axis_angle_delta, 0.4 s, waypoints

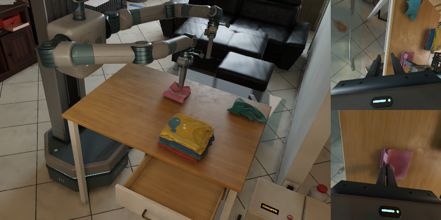R 582 185 796, 5 -26 -96, -2 -96 26, 4. L 641 427 892, 15 -50 -85, 26 -81 52, 36. Base. Camera 1074 -1150 1728, -31 72 -62, 89 45 7

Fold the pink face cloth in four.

right position: -0.1 0.5 0.0; rotation: 0.99 -0.11 0.00 2.0; gripper: 0.0
left rotation: -0.72 0.65 0.24 0.4
base: 0.0 0.0 0.0
